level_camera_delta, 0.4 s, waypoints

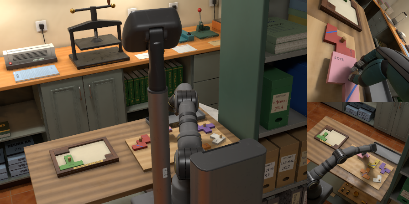R -7 936 1640, 0 100 0, -97 0 25, 6, tips 13 29 104, 18 46 105, 3 48 105. Base. Camera 1851, -2 44 90, 100 5 0

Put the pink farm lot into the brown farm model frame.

R460476492499521500494t500505498i499497499m500498499
